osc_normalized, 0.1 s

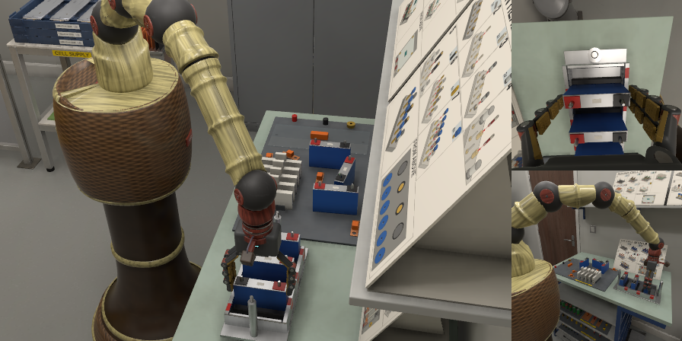R 512 -579 82, -1 0 -100, -100 6 1, 119. Base. Camera 707 -1544 1136, -16 79 -59, 99 16 -4

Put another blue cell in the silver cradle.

[0.000, 0.000, 0.000, 0.000, 0.000, 0.000, -1.00, 0.000, 0.000, 0.000]
